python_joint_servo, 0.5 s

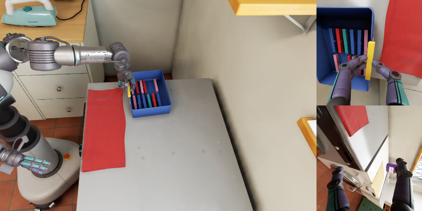R joints 108 35 69 120 33 51 -92, 413 -28 117, 77 39 -50, 44 23 87, 83, tips 0 -51 96, 8 50 97, -8 50 97. L joints 118 -6 -64 82 -116 67 161, 376 376 91, 14 6 -99, -67 -73 -14, 6, tips 0 9 96, 8 -8 96, -8 -8 96. Torso joints 275. Camera 786 -18 776, -32 48 -81, 78 62 6
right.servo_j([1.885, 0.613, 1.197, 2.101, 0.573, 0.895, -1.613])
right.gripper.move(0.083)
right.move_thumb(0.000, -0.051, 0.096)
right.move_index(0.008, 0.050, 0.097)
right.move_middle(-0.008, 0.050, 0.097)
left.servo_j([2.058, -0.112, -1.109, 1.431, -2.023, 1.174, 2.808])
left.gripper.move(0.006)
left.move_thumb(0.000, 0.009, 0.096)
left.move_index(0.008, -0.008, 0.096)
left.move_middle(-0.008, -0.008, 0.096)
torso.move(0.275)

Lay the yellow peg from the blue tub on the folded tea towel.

right.servo_j([1.890, 0.614, 1.198, 2.102, 0.579, 0.894, -1.614])
right.move_index(0.008, 0.049, 0.097)
right.move_middle(-0.008, 0.049, 0.097)
left.servo_j([2.099, -0.400, -0.917, 1.713, -1.957, 1.068, 2.857])
left.gripper.move(0.000)
left.move_thumb(0.000, -0.001, 0.091)
left.move_index(0.008, -0.001, 0.093)
left.move_middle(-0.008, -0.001, 0.094)
torso.move(0.273)
